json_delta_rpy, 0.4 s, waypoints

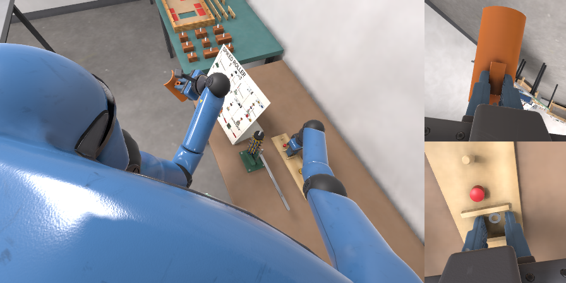R 615 -117 802, 0 0 -100, 76 -65 0, 27. L 470 408 1113, 14 82 -56, -95 -5 -32, 17. Base. Camera 85 33 1661, 39 23 -89, 51 -86 0

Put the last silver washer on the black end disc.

{"right": {"position": {"x": -0.2, "y": 0.1, "z": -2.0}, "rotation": {"roll": 0.0, "pitch": -0.1, "yaw": -0.1}}, "left": {"position": {"x": -0.1, "y": -0.1, "z": 0.1}, "rotation": {"roll": -0.4, "pitch": -0.2, "yaw": 0.4}, "grip": 0.10}, "base": {"forward": 0.5, "left": -0.5, "turn_left": 0.0}}
